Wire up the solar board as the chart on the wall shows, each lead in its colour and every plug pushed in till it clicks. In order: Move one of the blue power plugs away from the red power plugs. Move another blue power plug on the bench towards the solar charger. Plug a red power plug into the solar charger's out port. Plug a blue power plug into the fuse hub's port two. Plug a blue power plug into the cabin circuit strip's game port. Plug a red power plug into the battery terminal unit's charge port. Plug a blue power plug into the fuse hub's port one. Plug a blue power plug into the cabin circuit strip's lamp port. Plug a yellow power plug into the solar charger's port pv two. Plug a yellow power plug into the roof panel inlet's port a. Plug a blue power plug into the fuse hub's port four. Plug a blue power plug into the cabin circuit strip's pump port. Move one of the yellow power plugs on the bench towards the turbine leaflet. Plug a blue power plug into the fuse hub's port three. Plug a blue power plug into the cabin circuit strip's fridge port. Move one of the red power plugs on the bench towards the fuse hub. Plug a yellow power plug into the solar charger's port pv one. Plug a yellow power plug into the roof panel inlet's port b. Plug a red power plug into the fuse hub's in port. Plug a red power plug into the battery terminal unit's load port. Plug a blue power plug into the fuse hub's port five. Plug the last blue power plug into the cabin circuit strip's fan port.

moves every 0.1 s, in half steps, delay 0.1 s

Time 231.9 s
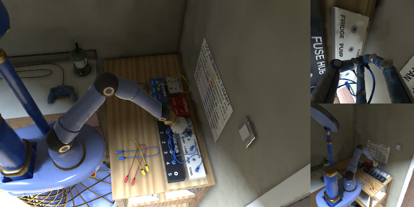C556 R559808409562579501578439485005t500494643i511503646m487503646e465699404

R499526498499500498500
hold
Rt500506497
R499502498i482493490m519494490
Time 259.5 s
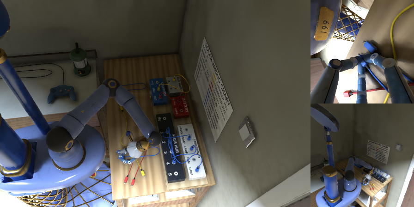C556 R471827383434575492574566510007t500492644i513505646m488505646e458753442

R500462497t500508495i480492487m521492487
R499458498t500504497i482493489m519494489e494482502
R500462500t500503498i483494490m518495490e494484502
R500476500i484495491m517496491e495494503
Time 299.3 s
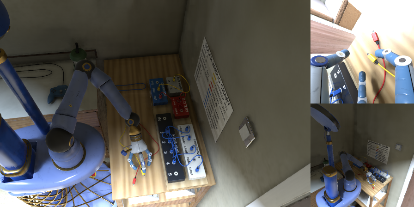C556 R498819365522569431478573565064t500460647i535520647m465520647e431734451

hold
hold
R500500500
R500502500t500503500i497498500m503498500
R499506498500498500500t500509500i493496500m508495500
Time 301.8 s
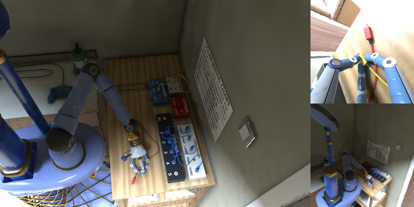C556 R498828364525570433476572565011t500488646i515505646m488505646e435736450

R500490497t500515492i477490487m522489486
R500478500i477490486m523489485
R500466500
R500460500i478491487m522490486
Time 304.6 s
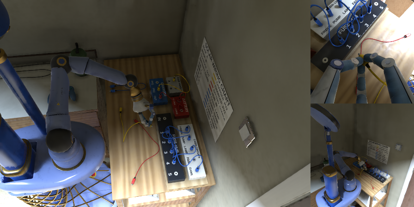C556 R505799422539580454411520458005t500494643i513504646m489504646e404723450

R508490563482440523500e498492497
R508492563482440523500e496496498
R508492563481440521500e499496498
R508492563481440518500e497500500
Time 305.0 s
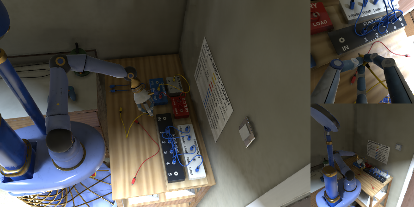C556 R507797438544582462442494419005t500494643i513504646m489504646e403722449

R506492564480440517500e500500500
R507492566478440518500e501504502
R507492566477440516500e506502501
R507494566478440513500e504506502
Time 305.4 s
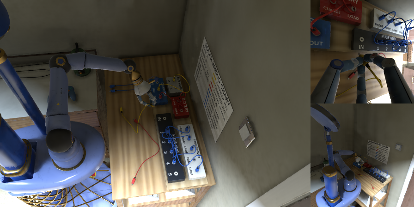C556 R509795451548582469480476405005t500494643i513504646m489503646e403723450

R509494567476440512500e505508504
R508494570475440510500e507514507
R509494572475440510500e511510505
R509494575474440508500e512510504
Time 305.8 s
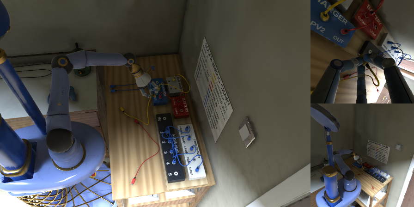C556 R510794466553582476525458413005t500494643i513504646m489503646e404725451

R510496576473440507500e517518507
R510500584473440507500e522520507
R509502589473440504500e528530512
R510514591472442502500e533538511
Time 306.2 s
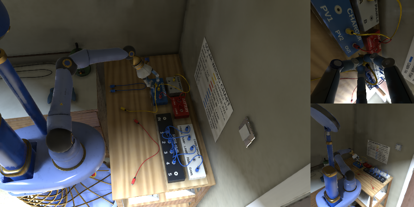C556 R513793486557581485565444448005t500494643i513504646m489503646e410731453

R512532590474446501500e541546510
R511548578478454501500e537560511
R507560554486470500500e527560508
R502562530494484499500
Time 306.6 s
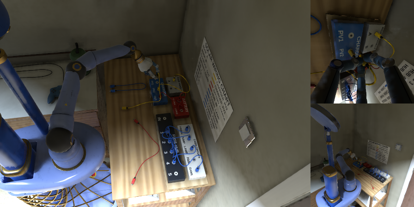C556 R515799503560579491577439483005t500494643i513504646m489503646e417740455

R502552513500494500500m518495490
R501534504
R501516502
Ri483495491m518494490
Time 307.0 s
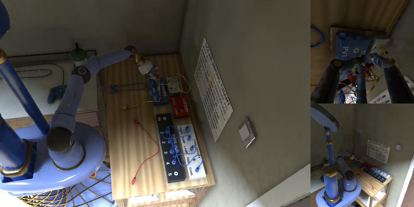C556 R515810507561579492578438491005t500494643i513504646m489503646e420748456

hold
hold
hold
R499502498
R499504498496500498500
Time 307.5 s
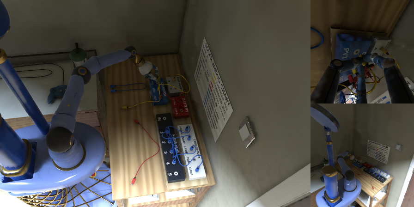C556 R515811507561579493578439490005t500494643i513504646m489503646e420748456

R499506498494500499500
R500508500
R502508499
R500506500
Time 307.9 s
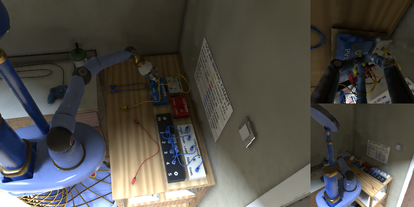C556 R515813507561578491578438492005t500494643i513504646m489503646e421750456

R500506500
R500508500
R499510498
R499512498
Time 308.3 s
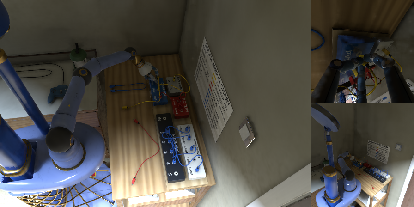C556 R515814507561578491578438492005t500494643i513504646m489504646e421751456

R500512500
R500514500
R502518499m518494489
R502520499
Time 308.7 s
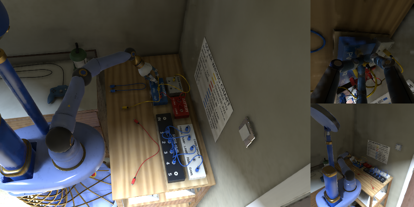C556 R515815507562578491578438492004t500495642i513505646m489504646e421752456

R502514499t500502500i482494491m519495490
R502510499i482494490m519495489
Rt500502499
Rt500501499i482495491m519495490
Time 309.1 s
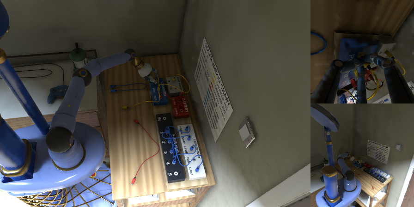C556 R515817507562578491578438492003t500497642i513504646m489503646e421753456

Ri483495491m519496490
R500500500500500500500
hold
Rt500501500i483496491
Rm519497490
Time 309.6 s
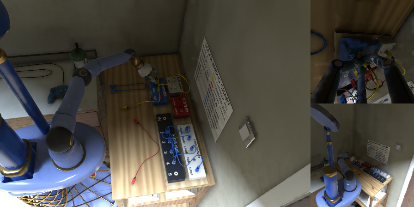C556 R515816507562578491578438492003t500496642i513504646m489503646e421752456

R500500500
hold
Ri482496491
hold
Ri487496494m514496493
R502504499500498500500t500501500i495499498m505499498
Rt500499500i501500500m500501500
R499488498t500498500i501501500m499501500
R498464497500502503500t500497500i501501499m499501499
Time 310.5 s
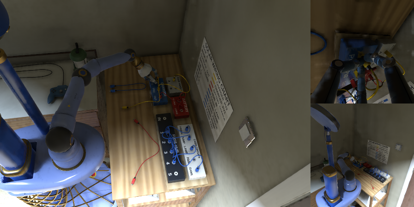C556 R515816507562578492578438493006t500496642i515505646m488504646e420752456

R490438493501502519500t500497500i501501499m499501499
R481424491504500537500t500492501i504504500m495504500
R477420489507498551500t500484503i509507501m491507501
R474420484507498559500t500479504i513510501m487510501
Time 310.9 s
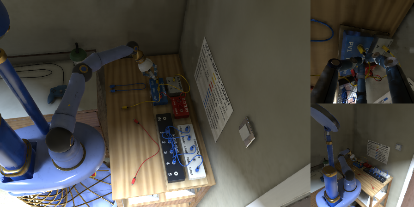C556 R510802506542591494590458491019t500486644i519508646m483508646e427737453

R459426470508496556500t500478503i515511501m485511501
R442440453506494550500t500481501i513509500m486509500
R427472434503494542500i508505500m490506500
R425506421499492540500i503502500
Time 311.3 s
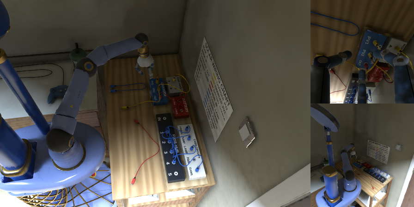C556 R500790498511599499599489493058t500463646i533519647m468518647e432725447

R427532417498492546500
R432546418497492554500
R435552419498492560500
R437556422500492562500
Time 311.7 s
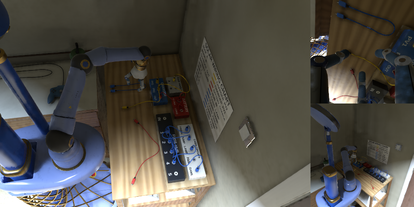C556 R484798481476597498597524500064t500460646i535520647m465520647e430714443

R442558428499494557500e555532498
R452562439499496550500e550542501
R464564457501496539500e547548504
R479562473501498526500e539550507
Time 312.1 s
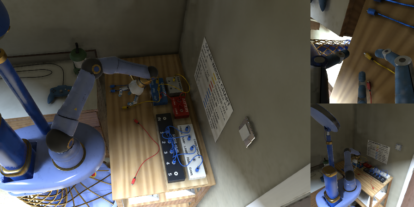C556 R470812466439579497579561504065t500460646i535520647m465520647e443721442

R488552486500500514500
R494540495
R498522497
hold
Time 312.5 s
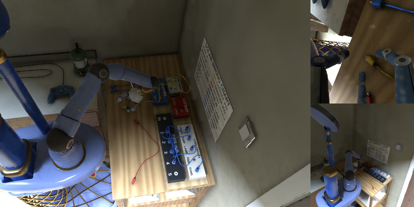C556 R468820464434575497575566504065t500460646i535520647m465520647e447728443

hold
hold
R501504502500496503500t500505501i495497500m505497500
R503510500499492506500t500510501i490495500m510495500e518518497
R503516500499492506500t500511500i489494500m510494500e523518494
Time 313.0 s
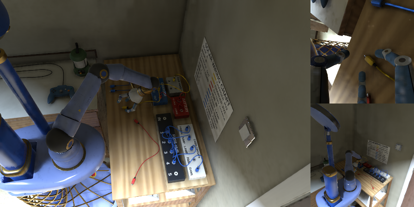C556 R468821464434575496575566505062t500461646i534519647m466519647e447728443

R502520499501492504500t500513500i489494500m511494500e521518495
R502520499500494503500t500506500i495497500m505497500
R503518500500496503500t500507498i492495497m508496497
R500516500t500502500i498499500m502499500
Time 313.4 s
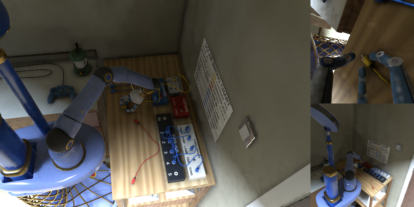C556 R469825464431572491572569509034t500475647i522513647m478513647e452734442

R500512500t500502499i498499499m502499499
Rt500508497i490494496m510494496
R500502500t500501501i499500501m500500501
Rt500501500i499499500m501499500
